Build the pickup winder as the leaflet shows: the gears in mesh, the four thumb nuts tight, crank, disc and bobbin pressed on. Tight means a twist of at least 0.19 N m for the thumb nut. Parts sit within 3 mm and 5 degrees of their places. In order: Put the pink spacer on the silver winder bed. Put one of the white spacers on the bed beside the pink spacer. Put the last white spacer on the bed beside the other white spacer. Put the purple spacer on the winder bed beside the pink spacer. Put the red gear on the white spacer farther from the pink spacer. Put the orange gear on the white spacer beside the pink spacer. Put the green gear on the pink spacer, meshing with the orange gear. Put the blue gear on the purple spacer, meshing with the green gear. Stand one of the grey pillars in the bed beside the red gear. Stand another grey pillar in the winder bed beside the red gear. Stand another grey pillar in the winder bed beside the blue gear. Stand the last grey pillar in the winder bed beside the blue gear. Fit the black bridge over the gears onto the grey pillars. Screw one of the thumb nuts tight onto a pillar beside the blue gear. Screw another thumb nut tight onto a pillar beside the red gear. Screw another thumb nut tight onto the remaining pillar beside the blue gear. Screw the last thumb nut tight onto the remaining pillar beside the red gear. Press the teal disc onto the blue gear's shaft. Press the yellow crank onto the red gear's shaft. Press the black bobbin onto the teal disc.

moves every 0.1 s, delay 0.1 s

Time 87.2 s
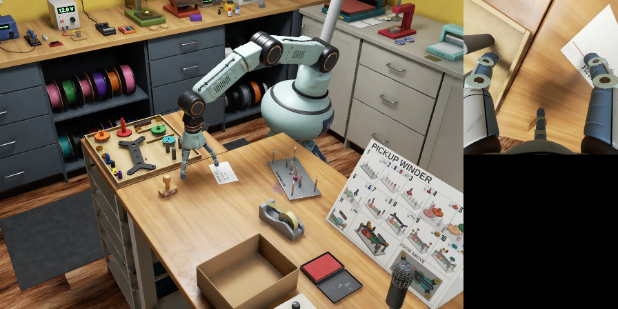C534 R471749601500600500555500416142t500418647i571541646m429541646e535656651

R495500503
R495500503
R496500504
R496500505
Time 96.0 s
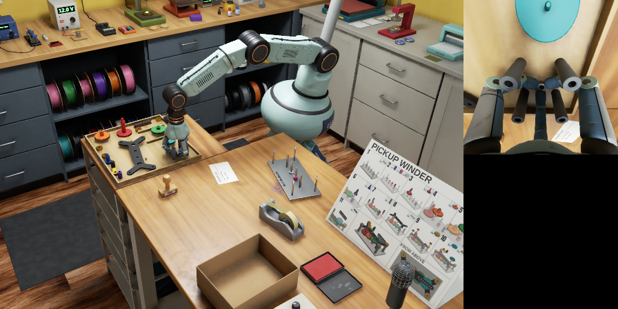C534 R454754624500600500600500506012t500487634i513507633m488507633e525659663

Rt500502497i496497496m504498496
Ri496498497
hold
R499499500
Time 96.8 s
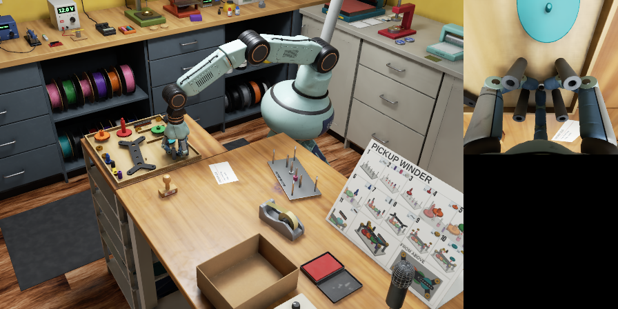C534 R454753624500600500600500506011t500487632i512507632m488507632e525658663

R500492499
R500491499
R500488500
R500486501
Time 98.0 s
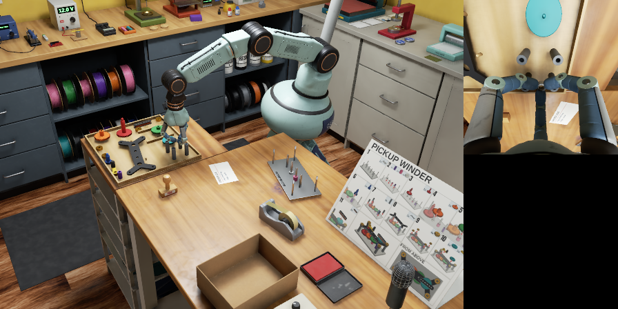C534 R454739624500600500600500506011t500487632i512507632m488507632e527651664

hold
R503494499
R507487497
R510485496
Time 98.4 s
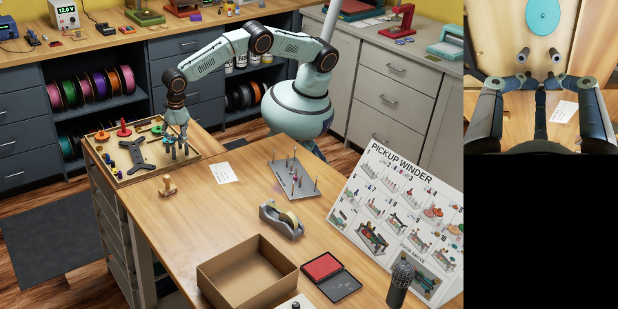C534 R455737624500600500600500506011t500487632i512507632m488507632e528650664

R513487496
R524491494500499500500
R536495491500498500500
R544498490500497500500
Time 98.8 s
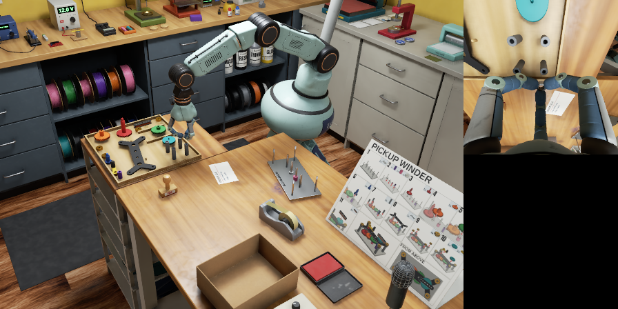C534 R466732621500600500600500507011t500487632i512507632m488507632e536638662

R543499491500497500500
R543500492500497499500
R544500492501497499500
R545499491501497499500
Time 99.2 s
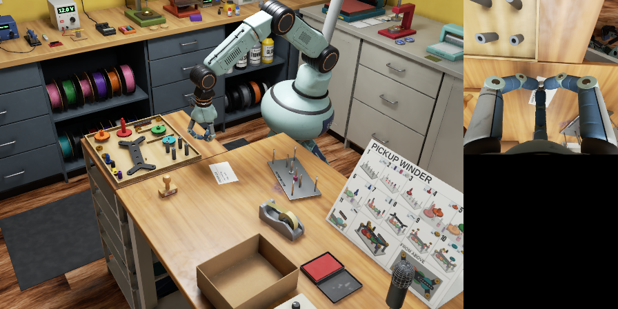C534 R483732618500600500599500511011t500487632i512507632m488506632e545630661

R544499490500498499500
R544499490500498500500
R544499490500497500500
R543500491500497499500
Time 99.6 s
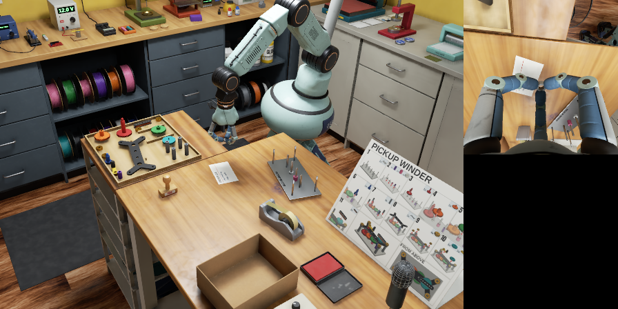C534 R504732613499600500599501515011t500487632i512507632m488506632e560620659

R544501491500497499500
R544500492500497499500
R544500492500497499500
R543500491500497500500t500502499i496497497m503498498
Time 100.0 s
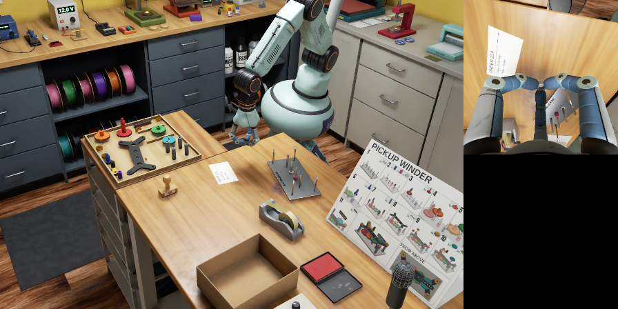C534 R524732610500600500598500520011t500487632i512507632m488506632e572615658

R542500490500497500500
R542500490500497499500
R543499490500497499500
R543499490
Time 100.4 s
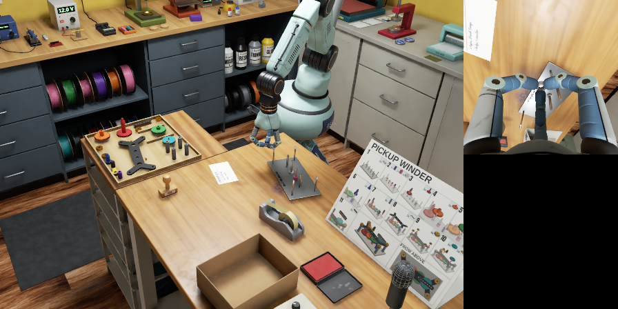C534 R542732606500600500597500524011t500487632i512506632m488506632e582612658

R542500490500498499500
R530503493500498499500
R518507497
R511509498
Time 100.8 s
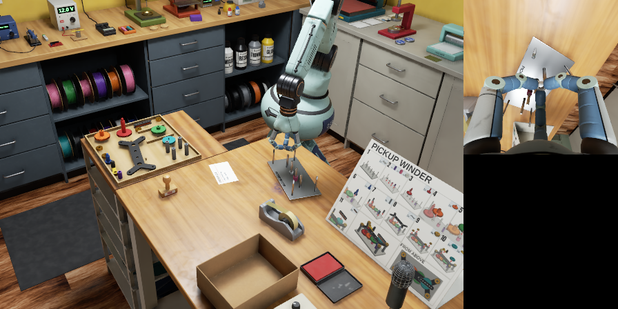C534 R556733603500600500597500526011t500487632i512506632m488506632e589611657

R509508498
R506506499
R502504500
R500503500
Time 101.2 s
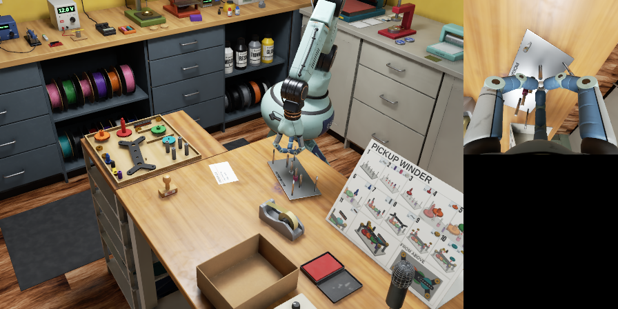C534 R558736602500600500597500526011t500487632i512506632m488506632e590612656

R499502500
hold
hold
R500500500
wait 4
R500500501
R499501501
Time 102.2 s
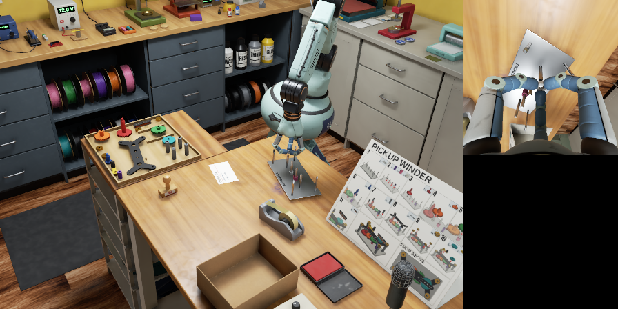C534 R558736602500600500597499526011t500487632i512506632m488506632e590613656

R499501501
R499501501
R499502500
R500503500
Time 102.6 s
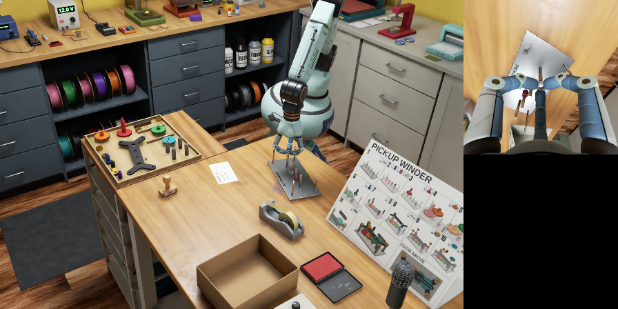C534 R558737603500600500597499526011t500487632i512506632m488506632e589613655

R500503500
R500503500
R500504500
R500504500
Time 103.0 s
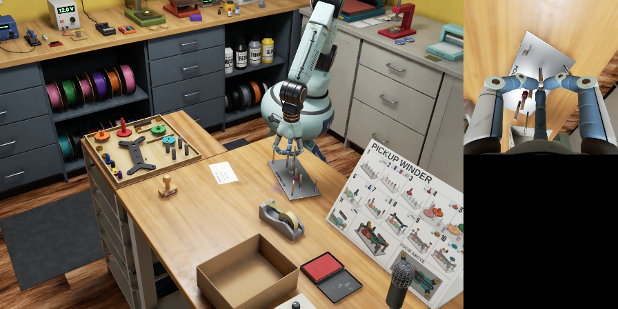C534 R558738603501600500597499526011t500487632i512506632m488506632e589613655

R500503500
R500503500
R500503500
R500503500
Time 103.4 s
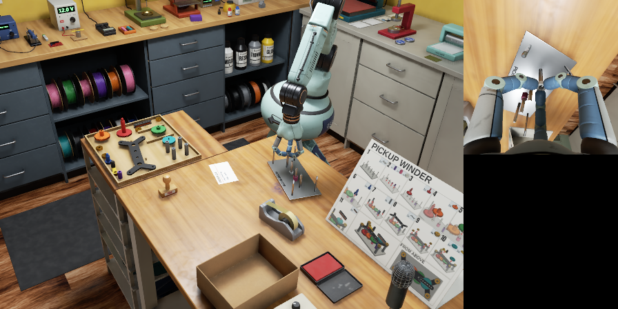C534 R558739603500600500597500526011t500487632i512506632m488506632e589614654

R500503500
R500503500
R500502500
hold
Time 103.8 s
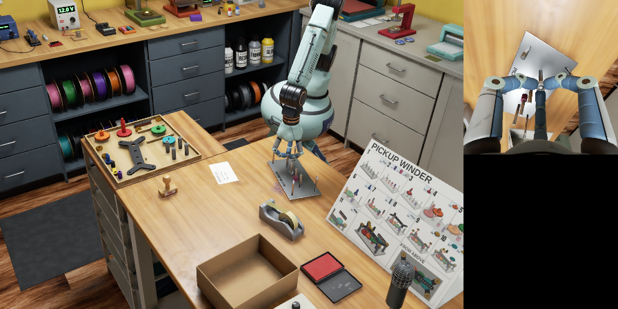C534 R558741603500600500597499526011t500487632i512506632m488506632e588615653

hold
R500503501
R501506501
R501509500
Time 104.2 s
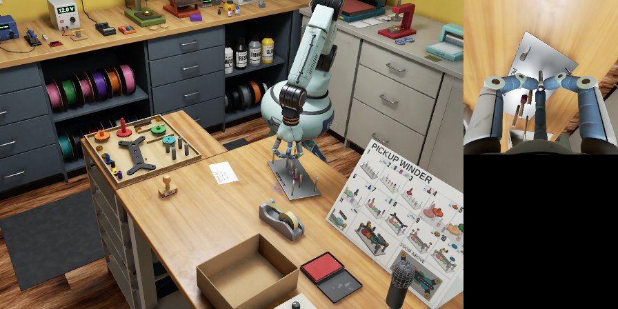C534 R558742603500600500597499526011t500487632i512506631m488506632e588615653

R500512500t500502499i497499498
R500513500
R500513500
R499513500
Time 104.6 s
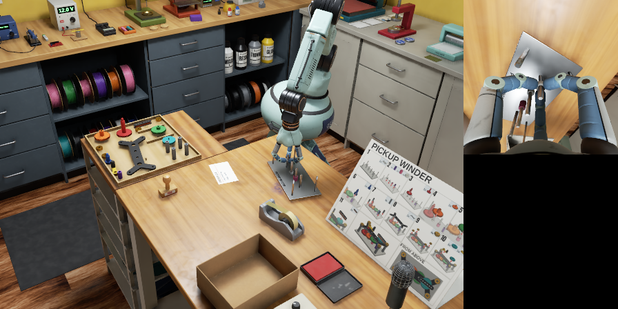C534 R558747603501600500597499526011t500486632i512506631m488506632e587617651

R499513500
R500508499
R500504500
R500502500
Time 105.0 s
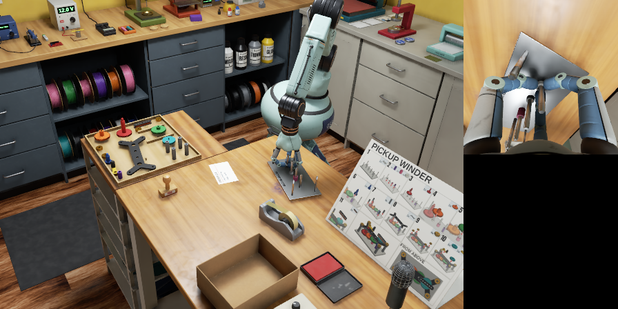C534 R558751603501600500597499526011t500486632i512506631m488506632e586620648

R500502500
hold
R500501500
hold
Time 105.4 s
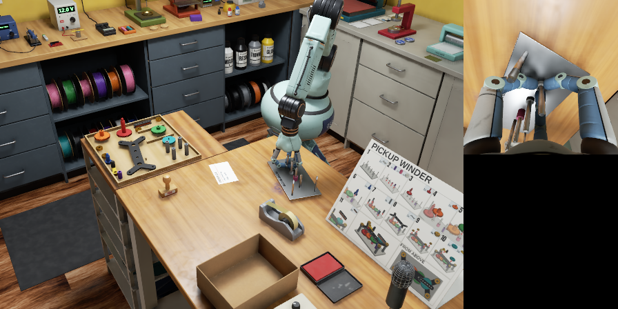C534 R558752603500600500597499526011t500486632i512506631m488506632e586620647

hold
hold
Rt500501499i499499499m502499499
Rt500499500i499500500m501500500
Rt500498500i502501500m498501500
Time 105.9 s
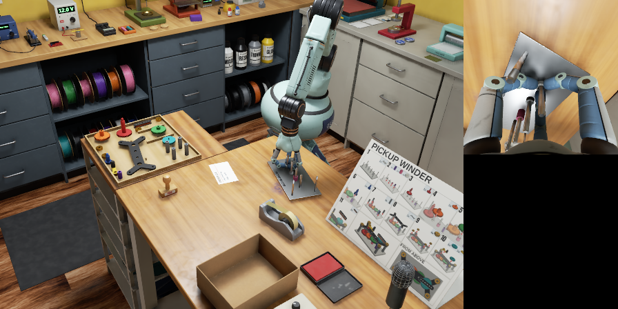C534 R558752603500600500597499526011t500486632i512507631m488506632e586621647

Rt500496500i504502500m496502500
Rt500494500i506503500m494503500
Rm495503500
Ri503502501m497502501
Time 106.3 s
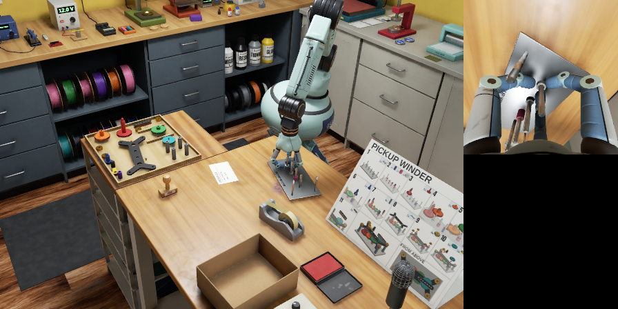C534 R558752603500600500597499526022t500481632i516509632m483508632e586621647

Ri501501501
hold
Rm500501500
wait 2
R500494500
R500487501
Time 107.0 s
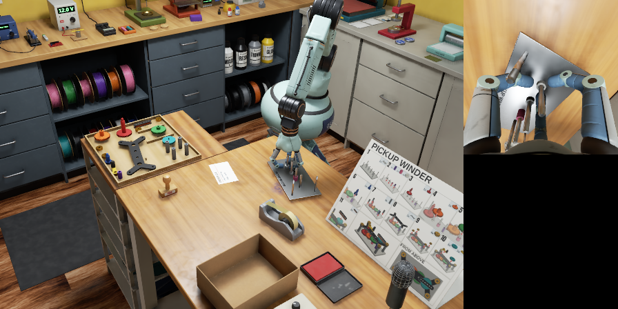C534 R558751603500600500597500526026t500479632i518510633m482511633e586620648

R500485501
R501484500
R501479499
R500473500
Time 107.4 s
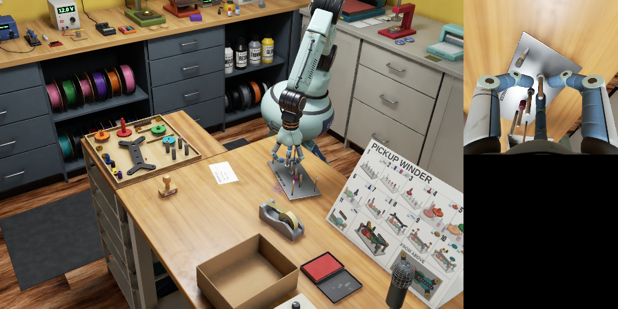C534 R558743603500600500597500526026t500479632i518510633m482511633e588616652

R499470500
R499470499
R499471499
R500472500
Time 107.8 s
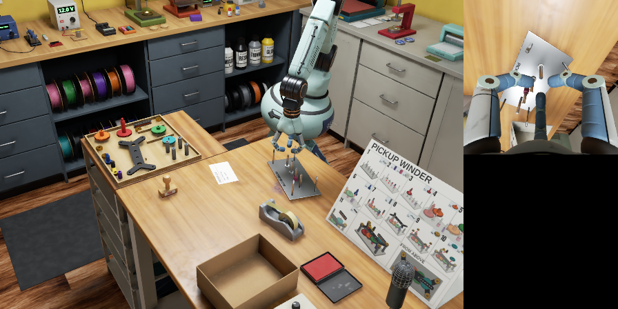C534 R558732603500600500597500526026t500479632i518510633m482511633e590611657

R500477501
R500484501
R500492500
hold
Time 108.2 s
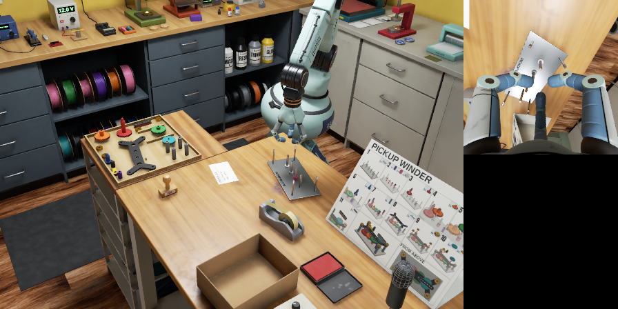C534 R558723603500600500597500526026t500479632i518510633m482511633e592608662

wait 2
Rt500498502i502502502m498501502
Rt500486511i513508511m487508511
Rt500468515i532519516m468519516
Rt500453513i545526512m455526512
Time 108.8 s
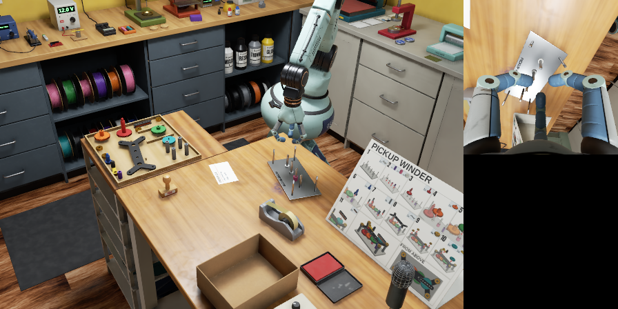C534 R558723603500600500597500526034t500475636i522513636m478512636e592608663

Rt500454504i540523503m460523503
Rt500470498
hold
hold
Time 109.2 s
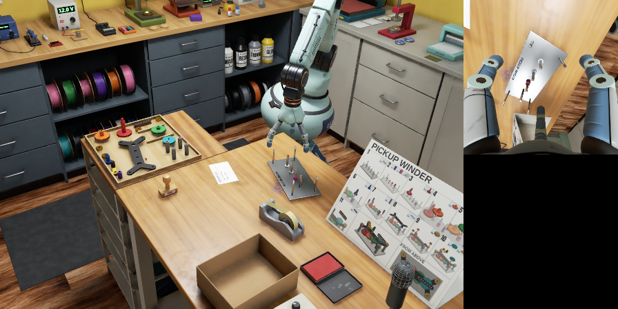C534 R558723603500600500597499526141t500422648i568539648m432540648e592608663

hold
B499501500
B495505500
B489511500
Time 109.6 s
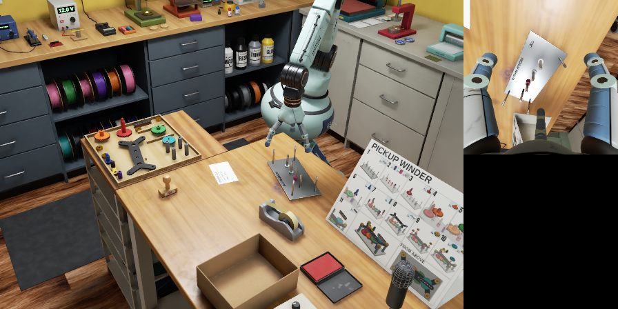C534 R558723603500600500597499526142t500418646i571541647m429541647e592608663

B483517500
B478522500
B474526500
B470530500
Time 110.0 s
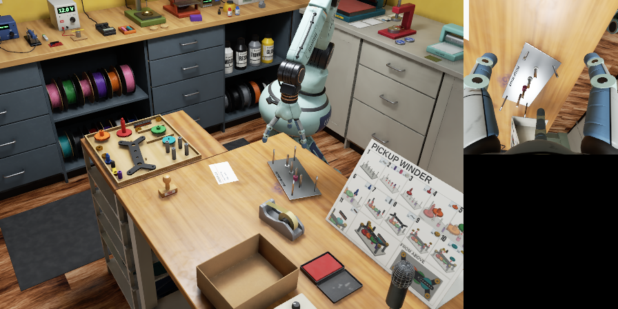C534 R555723612500600500597499526142t500418646i571541647m429541647e589608672

B467533501
B465535501
B465535500
B464536500
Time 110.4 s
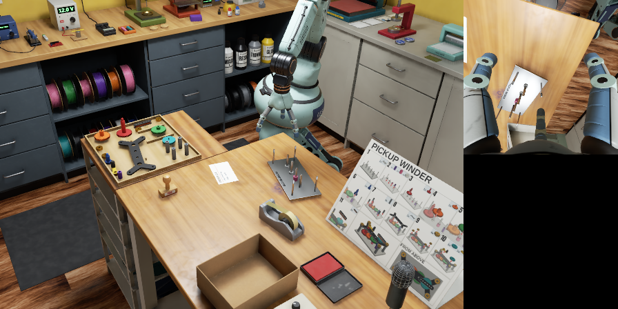C534 R550723631500600500596499526142t500418646i571541647m429541647e584608691

B465535500
B466534500
B469531500
B472528500
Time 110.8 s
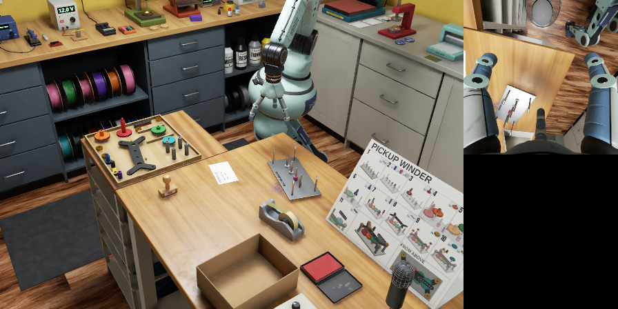C534 R544723652501600500596499526142t500418646i571541647m429541647e578608711

B477523500
B482518500
B487514500
B492508500
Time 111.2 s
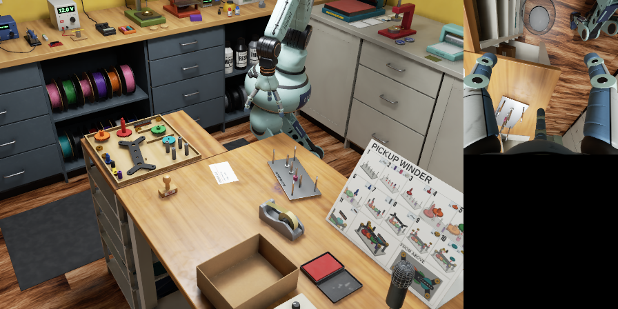C534 R540723667501600500596499526142t500418646i571541647m429541647e574607728

B496503500
B494499500
B488496501
B479495501
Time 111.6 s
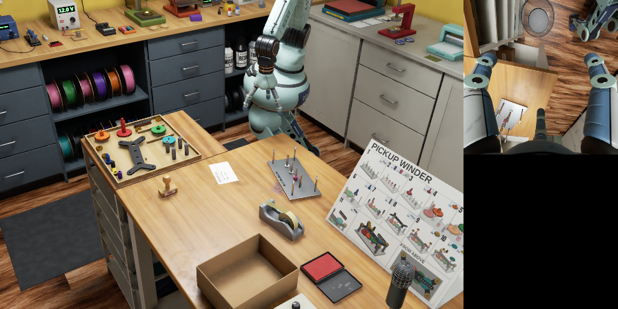C534 R539723669500600500596500526142t500418646i571541647m429541647e573607729

R497500501500500500500 B470493500
B462491500
B456490501
B451489501
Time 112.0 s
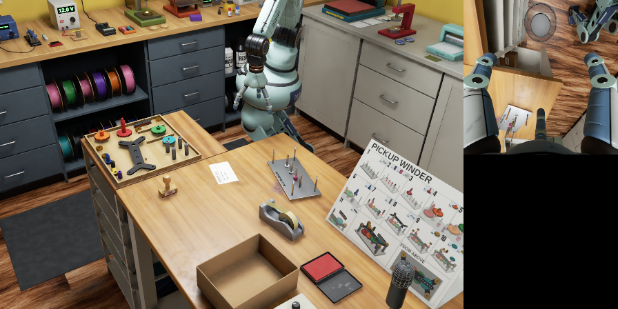C534 R527723672500600500596500526142t500418646i571541647m429541647e561608732

B446487500
B441486500
B436484501
B434484501
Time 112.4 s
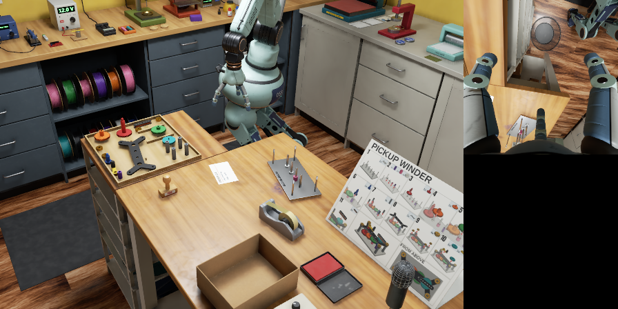C534 R504723679500600500596500527142t500418646i571541647m429541647e538608739

B433484501
R501500500 B432484501
B431483501
B432483501
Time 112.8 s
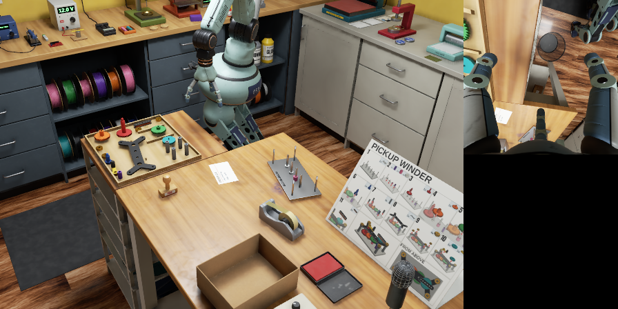C534 R475723687500600500596500527142t500418646i571541647m429541647e509608747

B434484501
B438485501
B441486501
B447488501
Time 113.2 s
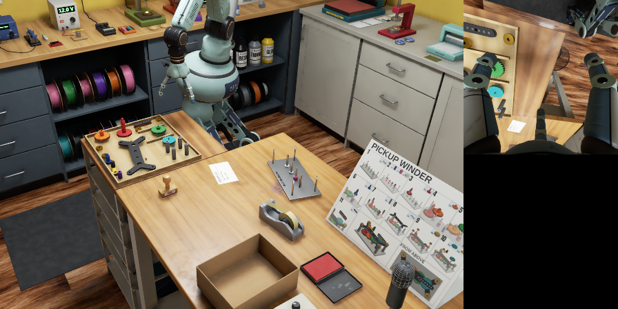C534 R444723695500600500596500527142t500418646i571541647m429541647e475608756

B452489500
B459490500
B465491500
B472493501
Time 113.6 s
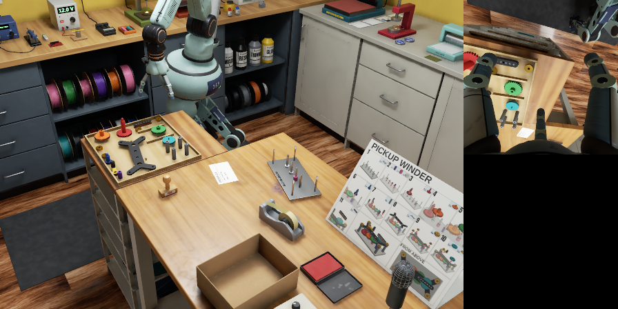C534 R424723701500600500596500527142t500418646i571541647m429541647e456608761

B480495501
B489497500
hold
B499499500
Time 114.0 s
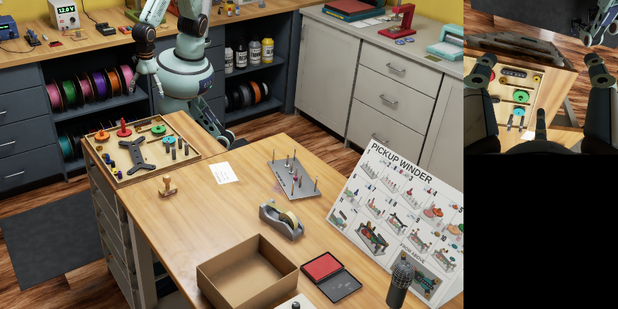C534 R417723703500600500596500527142t500418646i571541647m429541647e451608762

R501500500 B498496500
B496493500
B494490500
B493487500
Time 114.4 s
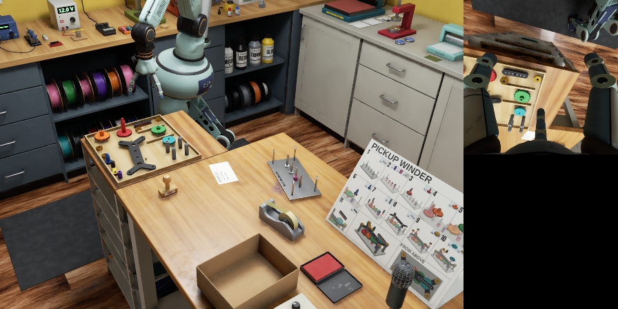C534 R416723702500600500596500527142t500418646i571541647m429541647e449607762

B491484500
B490482500
B489480500
B488477500
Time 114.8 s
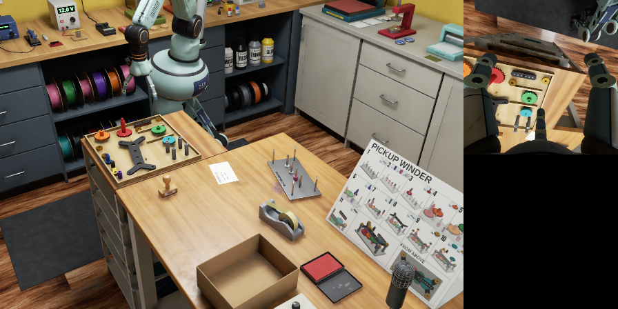C534 R408723697500600500596500527142t500418646i571541647m429541647e441608756

B487475500
B486473499
B484471499
B483469500
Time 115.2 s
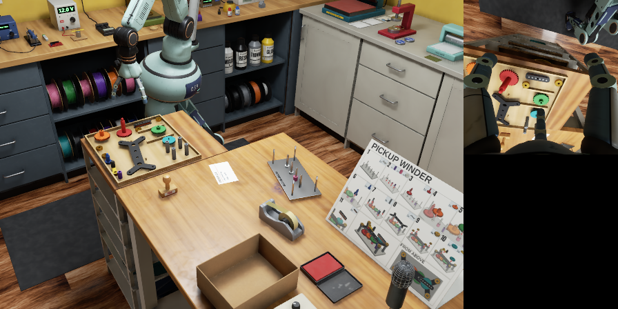C534 R399723691500600500596500527142t500418646i571541647m429541647e433607751

B482467500
B482465500
B482465500
B481464500
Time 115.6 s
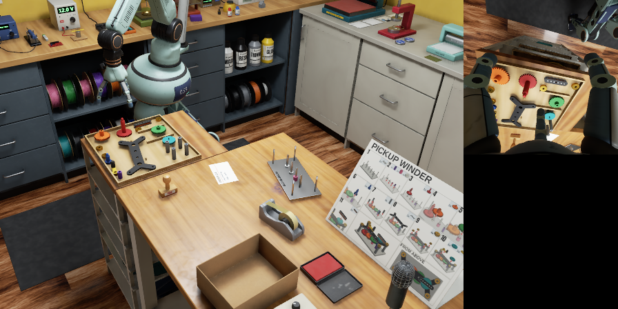C534 R384723681500600500596500527142t500418646i571541647m429541647e416607740

B480462499
B479461499
B478460500
B479460500
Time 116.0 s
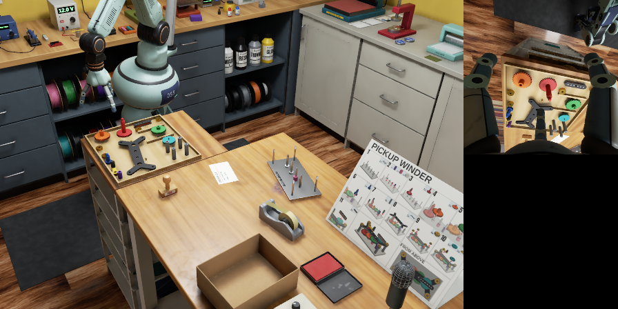C534 R368723671500600500596500527142t500418646i571541647m429541647e400607729

B479461500
B479461500
B479460500
B479460499
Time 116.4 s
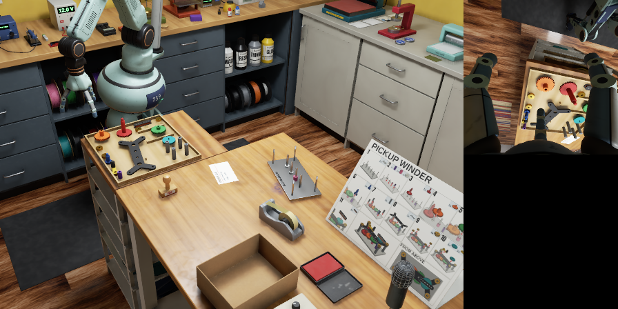C534 R354723662500600500596500527142t500418646i571541647m429541647e388607722

B479460499
B479461500
B480463500
B481464500
